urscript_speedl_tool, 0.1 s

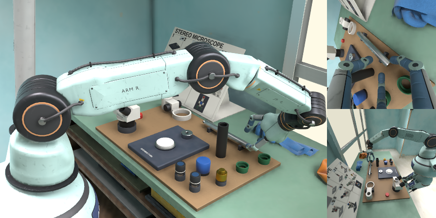R 295 633 1066, -43 70 56, 43 71 -56, 46, tips 0 -31 147, 27 15 146, -27 15 146. Base. Camera 701, 0 44 90, 100 -1 0

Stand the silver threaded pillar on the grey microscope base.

speedl(in_tool([0.000, 0.000, 0.000, 0.00, 0.00, 0.00]), a=5)
rq_move(173)
set_thumb([0.000, 0.000, 0.000])
set_index([0.000, 0.000, 0.000])
set_middle([0.000, 0.000, 0.000])
set_base([0.000, 0.000, 0.00])
